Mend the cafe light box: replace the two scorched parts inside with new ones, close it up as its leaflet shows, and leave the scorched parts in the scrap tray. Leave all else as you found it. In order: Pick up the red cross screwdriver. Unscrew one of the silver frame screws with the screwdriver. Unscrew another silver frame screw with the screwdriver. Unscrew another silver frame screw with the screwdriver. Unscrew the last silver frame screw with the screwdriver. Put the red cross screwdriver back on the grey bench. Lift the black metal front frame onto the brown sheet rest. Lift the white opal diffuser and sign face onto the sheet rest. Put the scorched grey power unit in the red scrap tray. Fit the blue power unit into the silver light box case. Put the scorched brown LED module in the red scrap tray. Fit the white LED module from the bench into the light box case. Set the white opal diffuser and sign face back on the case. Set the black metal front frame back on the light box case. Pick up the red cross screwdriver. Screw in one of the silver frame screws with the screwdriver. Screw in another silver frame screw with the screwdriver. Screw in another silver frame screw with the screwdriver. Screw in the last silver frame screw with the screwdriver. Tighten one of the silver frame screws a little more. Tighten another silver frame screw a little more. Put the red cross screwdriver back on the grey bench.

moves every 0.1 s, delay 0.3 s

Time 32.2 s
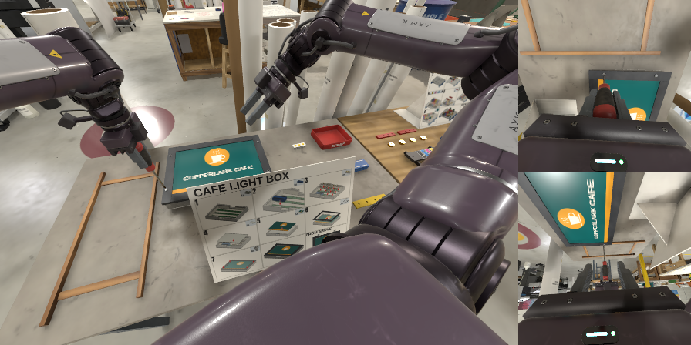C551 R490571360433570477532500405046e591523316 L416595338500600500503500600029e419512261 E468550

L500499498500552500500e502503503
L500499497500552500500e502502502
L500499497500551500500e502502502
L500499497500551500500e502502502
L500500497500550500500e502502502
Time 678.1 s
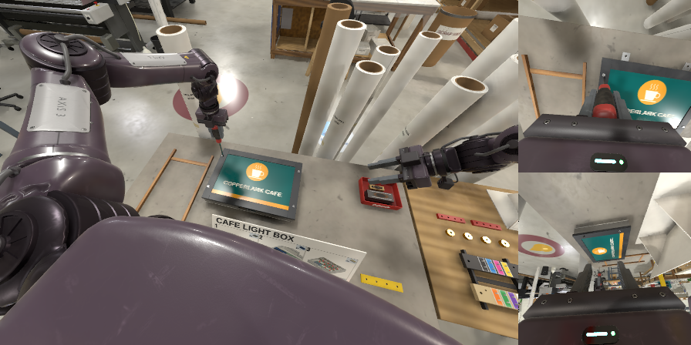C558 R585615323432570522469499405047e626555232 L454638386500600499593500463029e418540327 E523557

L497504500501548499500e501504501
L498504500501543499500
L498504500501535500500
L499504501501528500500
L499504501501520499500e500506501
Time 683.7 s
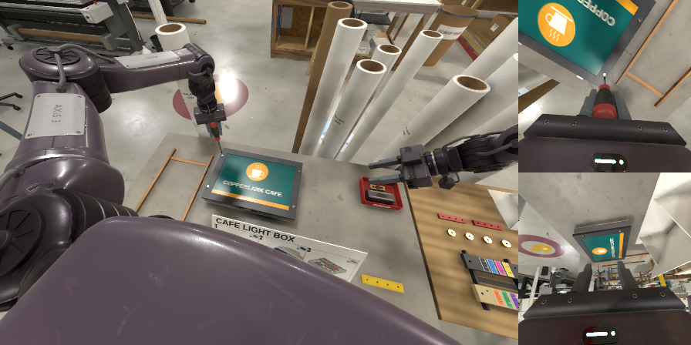C558 R585615322433571522469499405047e626555231 L453636385500600500403500478029e415545325 E523557

L500503497
L500503498
L500502499
L500502499
L499502500501504500500
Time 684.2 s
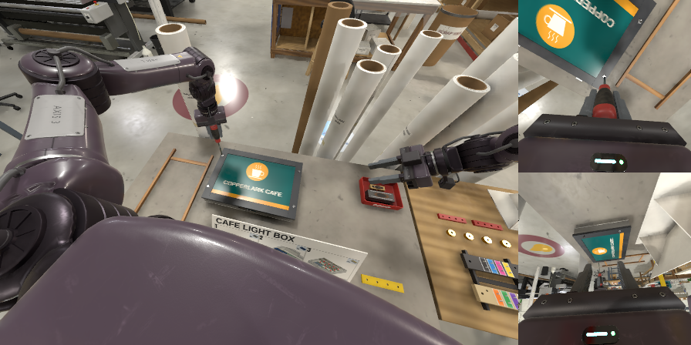C558 R585615322433571522469499405047e626555231 L454638384500600500403500478029e414545325 E523557

L498502500501510500500
L498502501500517500500
L499502502500524500500
L499502502501532500500e507495503
L500502502502539500500
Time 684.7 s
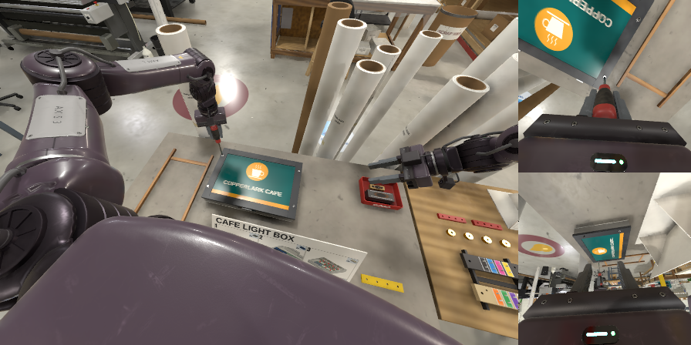C558 R585615323432571522469499405047e626555232 L454638384500600500401500488029e415545326 E523557

L500502502502545500500
L500501502501549500500
L500501501501551500500e506492502
L500501501502552499500
L500501501501552499500
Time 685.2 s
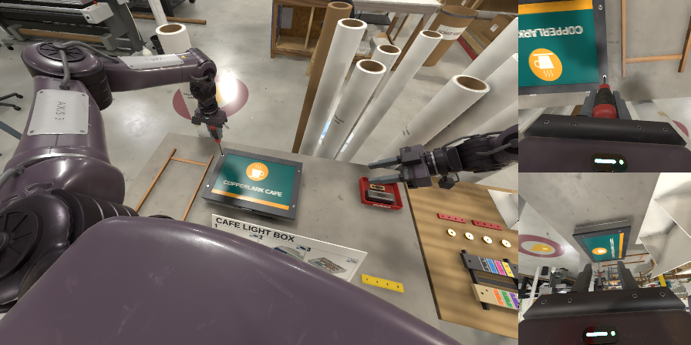C558 R585615323432571522469499405047e626555232 L453638385500600499422500563029e417542326 E523557

L501500500501552500500e503500502
L501501500502552500500
L500501500501552499500e501502500
L500501500501552499500e501505500
Re499499504 L501501499501552499500
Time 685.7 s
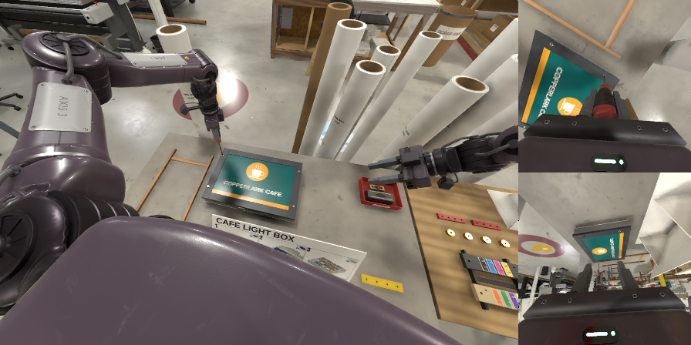C558 R585616323432570522469499405047e626555232 L454640385499600499499501600029e419541327 E523557

L501501499501551499500e501502501
L501501499501551499500
L500501499500551499500e500504501
L500501499500552499500
L500501499500551498500e501502501
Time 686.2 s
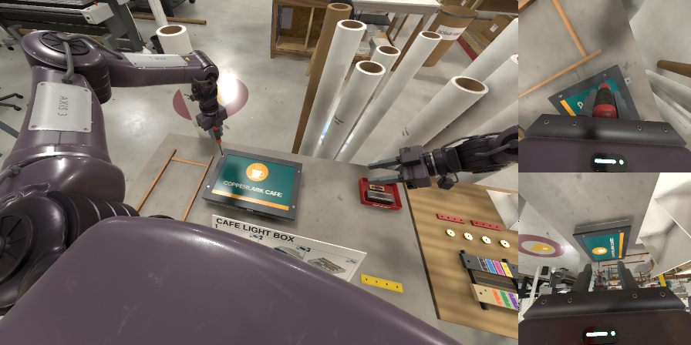C558 R585615323433571522469499405047e626555232 L454639386499600500583501556029e419540327 E523557

L500501498500551499500
L500501498500552499500e500503500
L500501498500552499500
L500501498500551499500e501503501
L500501498500550499500
